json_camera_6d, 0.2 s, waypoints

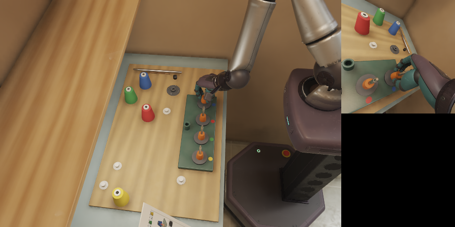R 134 -62 1098, 5 55 83, -67 -60 43, 19, tips 14 29 124, 24 63 125, 6 63 125, -10 43 56, -22 42 51. Base. Camera 1758, -5 -55 -83
{"arm": {"position": [0.134, -0.062, 1.098], "rotation": [-0.742, 0.578, -0.339, -0.669, -0.604, 0.434], "gripper": 0.019, "thumb": [0.014, 0.029, 0.124], "index": [0.024, 0.063, 0.125], "middle": [0.006, 0.063, 0.125], "ring": [-0.010, 0.043, 0.056], "little": [-0.022, 0.042, 0.051]}, "base": [0.000, 0.000, 0.000]}

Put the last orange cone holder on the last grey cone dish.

{"arm": {"position": [0.124, -0.085, 1.061], "rotation": [-0.740, 0.580, -0.341, -0.671, -0.602, 0.433], "gripper": 0.028, "thumb": [0.014, 0.024, 0.124], "index": [0.024, 0.069, 0.125], "middle": [0.006, 0.069, 0.125], "ring": [-0.010, 0.042, 0.057], "little": [-0.022, 0.041, 0.052]}, "base": [0.000, 0.000, 0.000]}
